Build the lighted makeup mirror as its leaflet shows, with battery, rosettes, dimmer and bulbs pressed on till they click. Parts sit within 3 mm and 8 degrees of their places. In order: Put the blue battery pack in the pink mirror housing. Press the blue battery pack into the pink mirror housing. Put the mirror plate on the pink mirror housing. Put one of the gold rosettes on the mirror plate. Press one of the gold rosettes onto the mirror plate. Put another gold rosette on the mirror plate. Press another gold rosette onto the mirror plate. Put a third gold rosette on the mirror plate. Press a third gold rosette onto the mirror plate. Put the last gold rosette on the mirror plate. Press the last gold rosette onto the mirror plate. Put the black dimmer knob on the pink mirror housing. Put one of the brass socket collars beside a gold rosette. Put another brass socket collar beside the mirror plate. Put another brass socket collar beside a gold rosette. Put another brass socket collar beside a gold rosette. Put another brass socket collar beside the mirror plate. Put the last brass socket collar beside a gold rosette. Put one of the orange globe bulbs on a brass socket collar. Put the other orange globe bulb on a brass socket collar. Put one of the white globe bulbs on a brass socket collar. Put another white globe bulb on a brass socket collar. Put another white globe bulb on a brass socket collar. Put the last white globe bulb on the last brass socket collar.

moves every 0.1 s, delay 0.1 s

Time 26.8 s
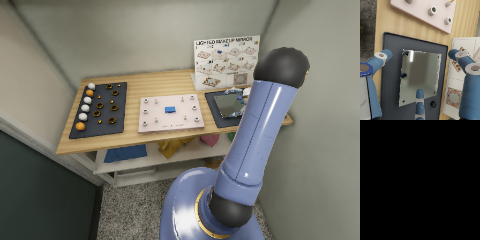C554 R572650383455581536527474593120t500432647i559534647m441534647e552552314

R513501504491522519500
R513501504491522520500
R513501504491521520500
R513502503490520521500
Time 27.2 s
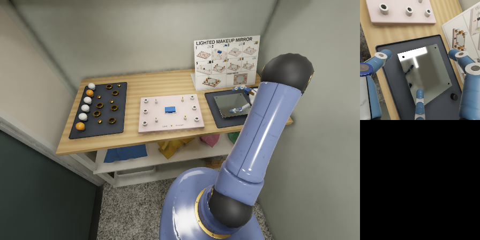C554 R577650384446572543561498579120t500432647i559534647m441534647e559557316

R513502503490519521500
R513502503490518521500
R513502503489517521500
R513503503489516521500
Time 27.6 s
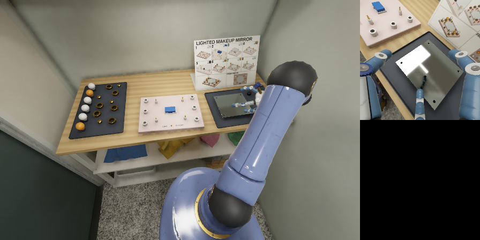C554 R582651386439562550577530557120t500432647i559534647m441534647e566563319

R513503503489515521500e515518506
R512503503489514520500
R512504504489513520500
R512504504489512520500
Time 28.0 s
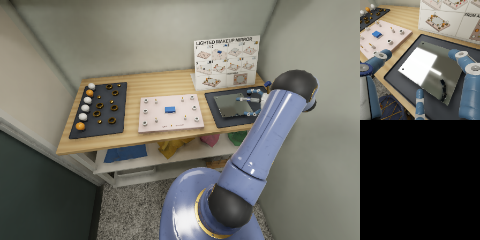C554 R588652387433551554572562531120t500432647i559534647m441534647e573571321

R512504503489511519500
R512505503490510519500
R512506503490509519500
R512507504490508518500
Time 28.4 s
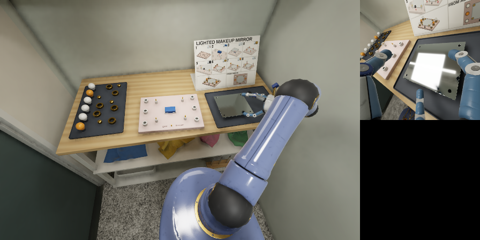C554 R593653389429540558555583509120t500432647i559534647m441534647e580579321

R510507503490507517500
R509509503491507516500
R508510502492506514500
R505512502494504511500
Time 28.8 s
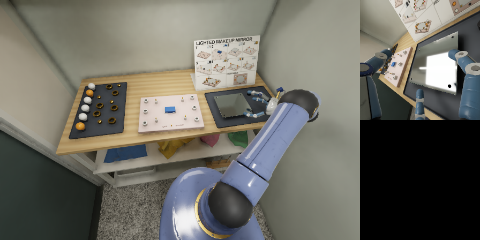C554 R597656390427531561531594490120t500432647i559534647m441534647e586588321

R502512501496503507500
R501508500498501503500
R500503499
hold
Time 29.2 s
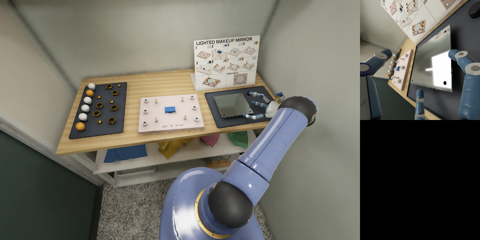C554 R599661391426526562520596483120t500432647i559534647m441534647e589594321

hold
R500507500501500501500
R500514500502500502500
R500516500503501502500
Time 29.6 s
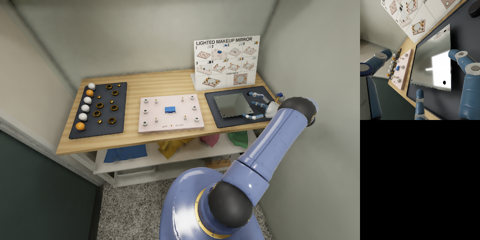C554 R599662391425526562519597483120t500432647i559534647m441534647e590595321

R499514500502501502500
R499511500
R499507501
R495504503501500501500e497506505
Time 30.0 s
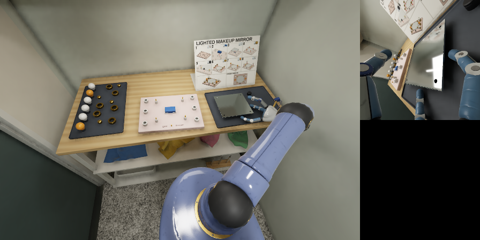C554 R598668391425522563517598486120t500432647i559534647m441534647e591600321

R491501506502500502500
R489501508502500503500
R489500508502500503500
R489501507502500502500
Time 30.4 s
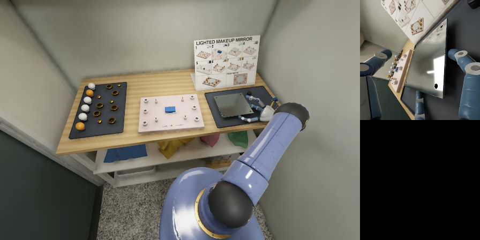C554 R595668393425518563514598488119t500432647i559533647m441533647e590602323

R490500507502500502500i499502500
R494499505
R498498502
R499498500m501501500
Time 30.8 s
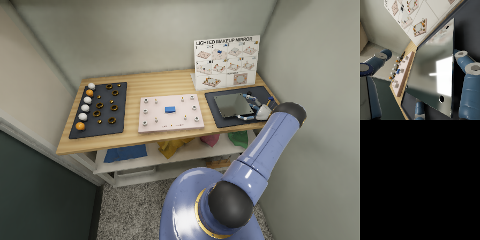C554 R592668396424515563511599490120t500432647i559534647m441534647e589603324

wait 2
Ri500500499
hold
Ri501500500m500499500
hold
R500499499i501499500
Rm500498500
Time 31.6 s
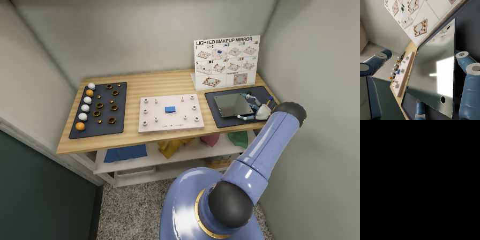C554 R591668396424515563511599490120t500432647i559535646m441535647e589602324

hold
Ri500499500
hold
Rt500518502i487492501m512493501
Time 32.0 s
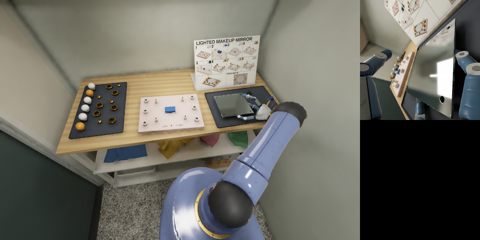C554 R591668396424515564511599490120t500432647i559535646m441534647e589602324

Rt500523502i485490502m515491502
Rt500520502i485490501m515491501
Rt500517501i486490499m514491499
Rt500516501m509494499
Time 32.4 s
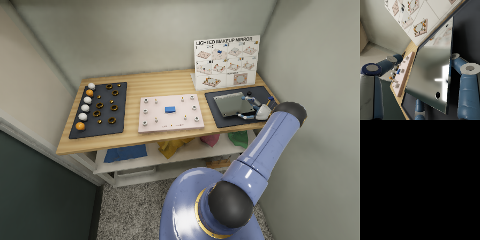C554 R591668395424515563511599490083t500455649i544525648m456526648e589602324

Rt500516500i496497498m503498498
Rt500517499i505503499m494503498
Rt500517497i512508499m490505498
Rt500517496i515510500m487507499
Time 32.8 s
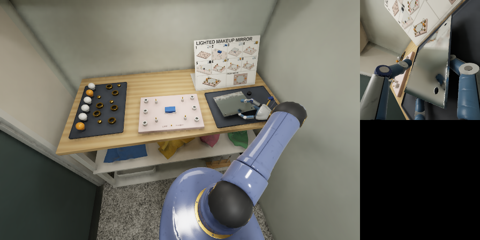C554 R591668396424515563511599490063t500476649i541523646m458524646e589602324

Rt500517495i515509499m485508499
Rt500515495i512506499
Ri505501500m495502501
Ri494494502m506495503
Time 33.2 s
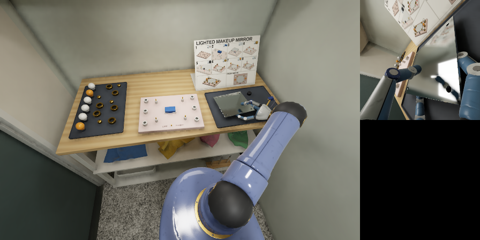C554 R591668396424515564511599490074t500497643i557534645m443533645e589602324

R500499500i487489502m510493503
R500498500i486489501m514491501
R500498500i485490500m515491500
Ri487493499m513493499
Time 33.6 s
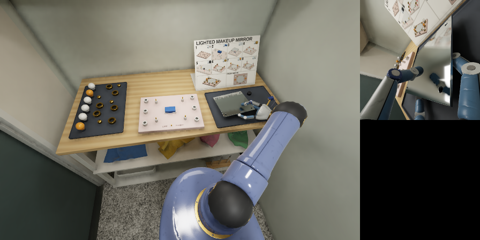C554 R591667396424515564511599490054t500499642i546524647m454526647e589602324

Ri492498499m508496498
Ri501505499m499501498
Ri510510499m490506498
Ri513508499m486508499
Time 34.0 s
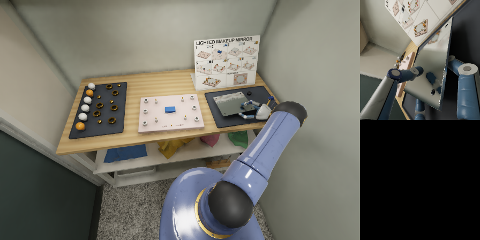C554 R591667396424515564511599490044t500499642i538524646m462523646e589602324

Ri517506499m485508499
Ri517501499m487506499
R500499500i512496500m493502501
Ri501491501m501497503
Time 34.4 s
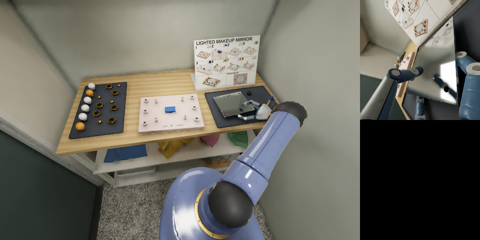C554 R591667396424515563511599490071t500499642i558531645m445532645e589602324

Ri493491501m507494503
Ri492493501m512492502
Rm515491500
Rm515493499
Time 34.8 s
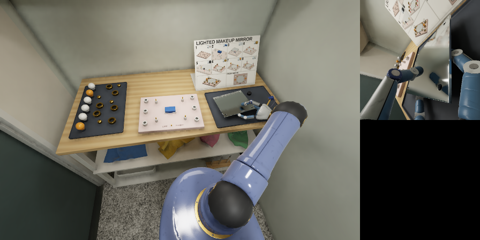C554 R591667396424515564511599490060t500499642i554522646m452527648e589601324

Rm510496498
Rm503501498
Ri499498500m493506498
Rm487507499
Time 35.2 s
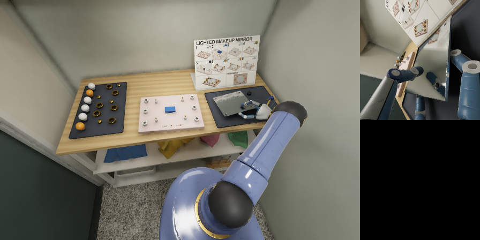C554 R591667396424515564511599490052t500499642i553522647m463524646e589601324

Rt500516487m484507499
Rt500518485m484504499
Rm489500500
Rt500510490m496495502
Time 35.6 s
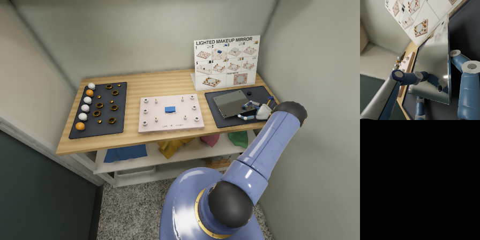C554 R591667396424515564511599490072t500512632i552522647m445533645e589601324

Rt500511489m505490503
Rt500513483m507490503
Rt500509491i499493501m506491502
Rt500505493i497490500m504493501
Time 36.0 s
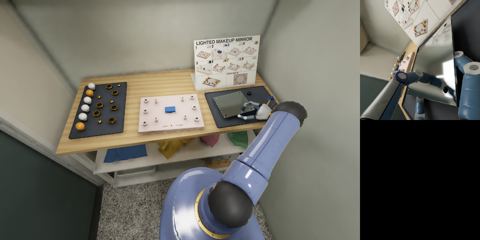C554 R591667396424515563512599490077t500516629i553528647m445532647e589601324

Rt500502497
hold
hold
R500496500
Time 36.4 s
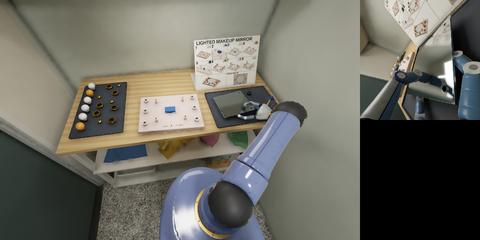C554 R591667396424515563512599490075t500514630i553526647m445532647e589601324

R500491500
R500487500
R500485500
R500483500
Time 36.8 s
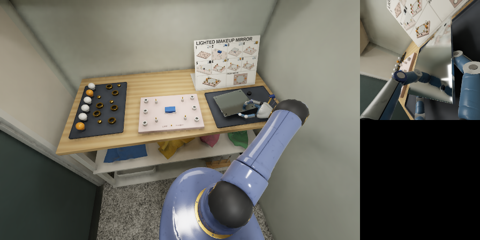C554 R591663396424515564512599490075t500514630i553526647m445532647e589599324

R500484499
R500490499
hold
hold
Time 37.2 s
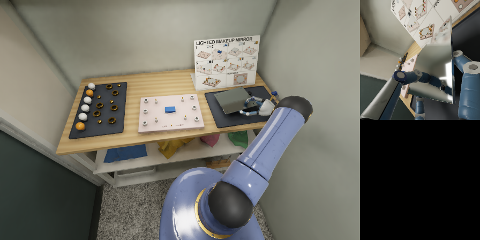C554 R592658395424515564512599490074t500513630i553525647m445532647e588594323

hold
R490499498
R479498497500501501500
R467496495500502501500
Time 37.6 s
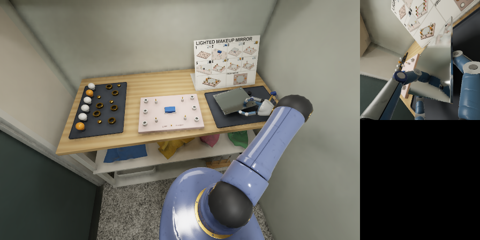C554 R589658395424515564511599490074t500513630i553525647m445532647e587593323

R460495493501502501500
R455495492501502501500e478474504
R454496492500501501500
R454496493500501501500
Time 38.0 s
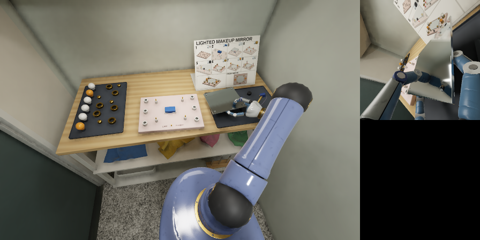C554 R572656392427514567510599491074t500513630i553525647m445532647e580582324

R455495493500502501500
R454495492500502502500
R454496492500502502500
R454496492500502501500
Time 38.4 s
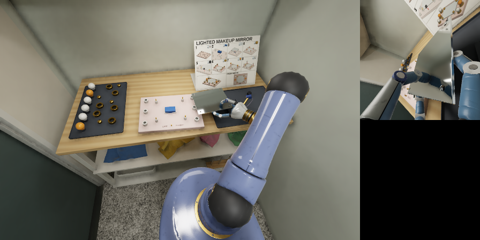C554 R552655390429512570508599490074t500514630i553525647m445532647e572574324

R455495492500502501500
R455495492500501501500e479489503
R455496493501501501500
R454496493501502501500
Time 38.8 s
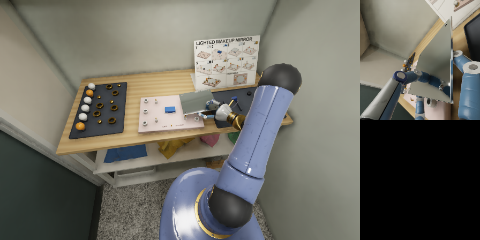C554 R533653387432511572506599490074t500513630i553525647m445532647e563568324

R454496492500502502500
R455495492500502502500
R455496492500502501500
R454498492500502501500
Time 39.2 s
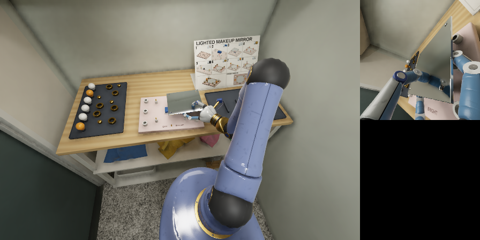C554 R513651384434510575504599491074t500513630i553525647m445532647e555565326

R457501492
R470507494
R482512497501501501500
R493509499
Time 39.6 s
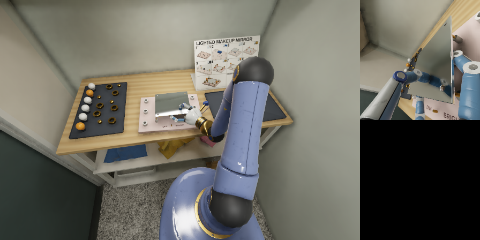C554 R498653381435509576503600491074t500513630i553525647m445532647e547566329

R498503499500500500500
hold
hold
hold
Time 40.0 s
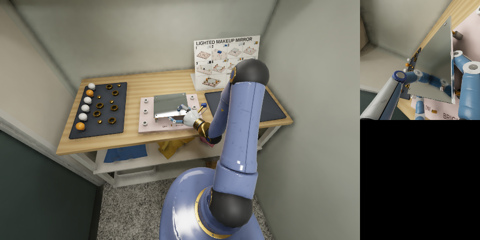C554 R497655381436509576503600491074t500514630i553525647m445532647e546568331

R500503500501500501500
R499506500501500503500
R498508500501500503500
R498507499501500503500
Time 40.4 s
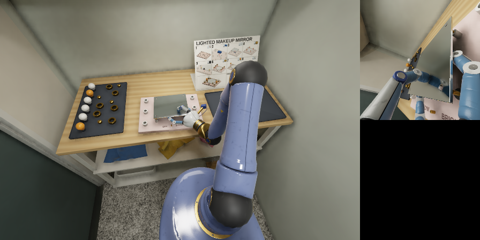C554 R497657381436507576501600491074t500513630i553525647m445532647e547571332

R498504499
hold
hold
hold
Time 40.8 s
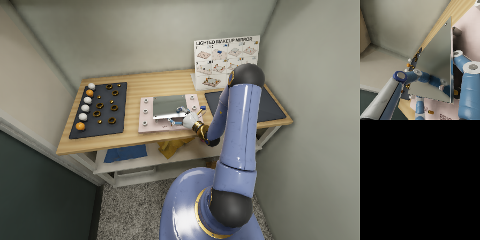C554 R496658381435505576499600492074t500513630i553525647m445532647e547574334

R500500500502500502500
R500500500503499503500
R501499500503500502500
hold
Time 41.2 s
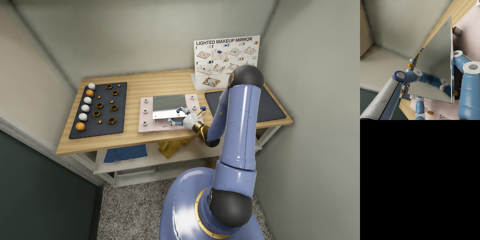C554 R496658381435502576497600494074t500513630i553525647m445532647e548576335

hold
hold
R500500500499500499500
R500501499498500498500
R500503499
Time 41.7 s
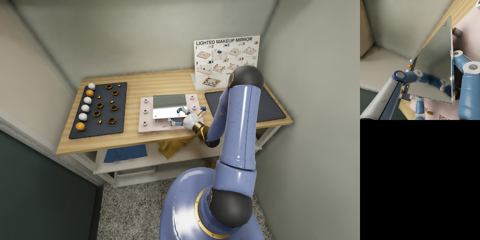C554 R496658381435502576497600495074t500513630i553525647m445532647e548576335

R500504499
R500504500500500500500
R500504500
R500503500
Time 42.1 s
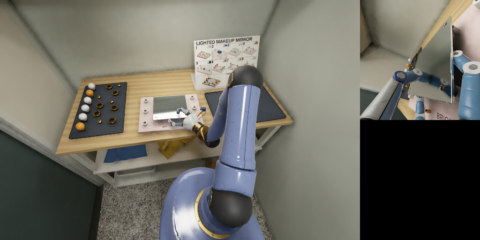C554 R496660381435504576498600493074t500513630i553525647m445532647e548576336

hold
hold
hold
R500501500498500498500
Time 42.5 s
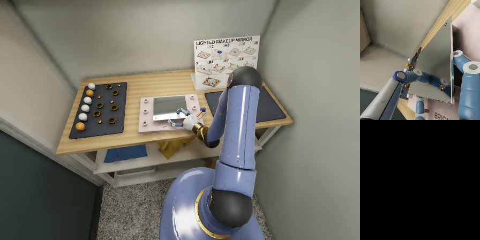C554 R496661381435504576499600493074t500513630i553525647m445532647e548577336

R500503501496499497500
R499504501495499496500
R499503501495500496500
R499502501496500497500
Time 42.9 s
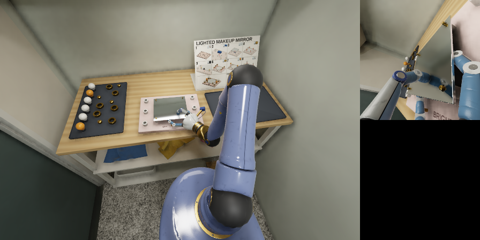C554 R496662381435511575503599488074t500513630i553525647m445531647e547575335

R499501500497500497500
hold
R500500500t500505494
Rt500504495
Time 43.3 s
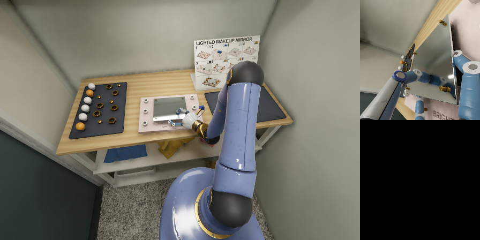C554 R495663381436517575507598484073t500513630i553525647m446530648e545571333

Rt500503496
Rt500495506i500501500m503500499
Rt500477517m504501498
Rt500484511m503502498
Rt500490503i499503500m503502498
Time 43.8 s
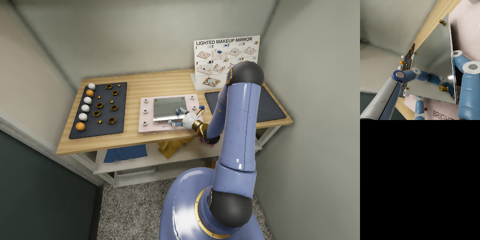C554 R495663381436517575507598483066t500505637i553525647m448529647e545571333

Rt500490502m501502499
Rt500486504i500501500m499502500
Rt500480506m496503501
Rt500481505m496501502
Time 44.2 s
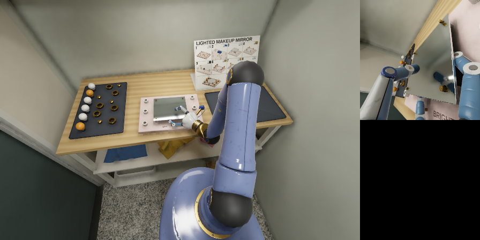C554 R495663382436517575506598483070t500488644i552527647m451530646e545571333

Rt500486504m496500502
Rm496500501
Rm497499500
Rt500499500m499498499
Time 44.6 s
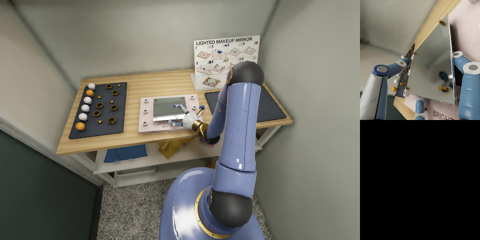C554 R496663381436517575507598483085t500468650i552527647m446531648e545571333

Rm500499498
Rm499500497
R501500499m499501497
R505501499500500496500m500502498
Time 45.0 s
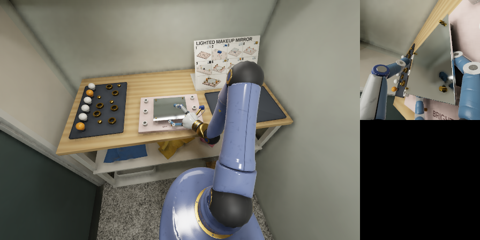C554 R496663382436517575507598484084t500468650i552527647m448529646e545571333

R509501499500499493500m500504499
R507500501498496492500m500506501
R505499503495494493500m500504502
R507499500493492493500m500499502
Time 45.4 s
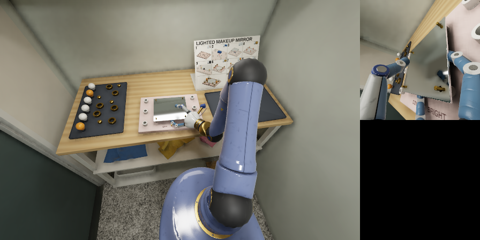C554 R498664382435524572516597482086t500468650i552528647m448533645e545568331

R512498497492491492500i501499500m500497501
R515497494493492492500
R515496493495493493500i502498500m500498500
R512492493495496494500t500502499i501500500
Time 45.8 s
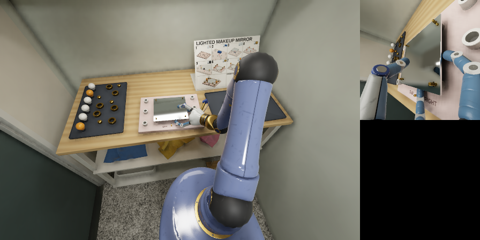C554 R503663380430538561529592475085t500468650i553527647m448531647e545560325

R508485494495498494500t500504498i499502500
R505477495494500493500t500504498i499503500
R503474497494500493500t500503498i499503500
R501482499496500495500
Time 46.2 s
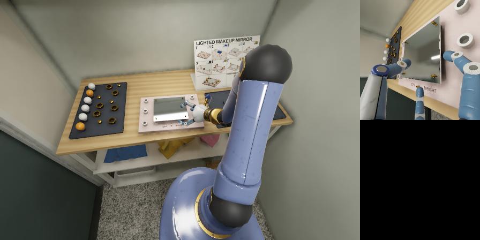C554 R507656377433549556538587468083t500472648i552528647m448530647e543551315

Rt500501499
R500499501
hold
R500499500500498499500t500502500i498499500m502499500
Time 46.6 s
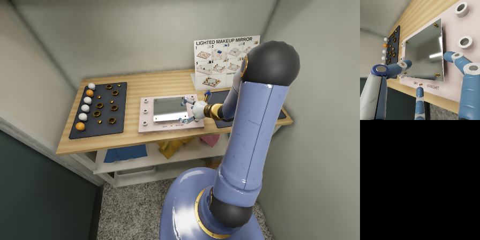C554 R507653377435553554541585466082t500473647i552529647m448530647e541546309

R500499501502489496500i493496500m507496500
R500499502505479493500t500502500i490495500m510494500
R501499502506473491500i490495500m510494500
R501498502507471490500i490494500m510494500
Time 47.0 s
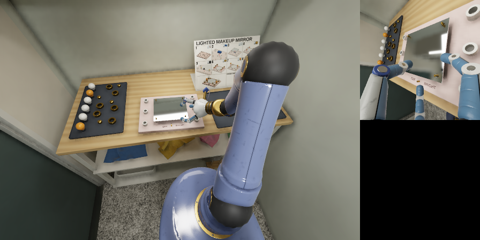C554 R506653377429556543553583480069t500475647i544526647m455526647e542547310

R500498502509471489500i490494500m510494500
R499498501510472490500i490494500m510494500
R500498501511472490500i489494500m511494500
R500498501511473491500i489494500m511494500
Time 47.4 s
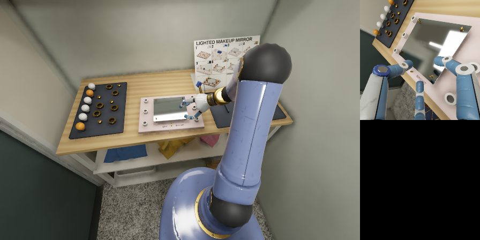C554 R507653377425563519566574516051t500475647i533519647m467519647e542550314

R499498502512474491500
R499498501513476491500t500505498i495497498m504498498
R499498500513477491500t500501500i498499500m502499500
R499498500513479492500t500501499i497498499m502499499
